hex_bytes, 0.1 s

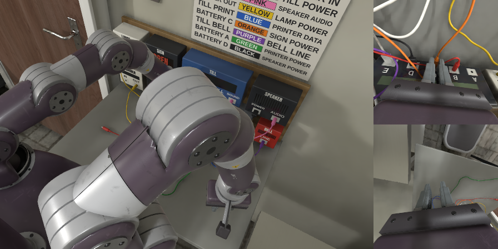R 131 689 292, 1 99 14, -100 0 6, 24. L 0 836 774, 13 93 34, -88 -5 47, 11. Base. Camera 896, 5 78 63, 100 -6 0

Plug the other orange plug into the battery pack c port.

7FB7FE802800800800BEB8167FF7FB800800800FFF800800800
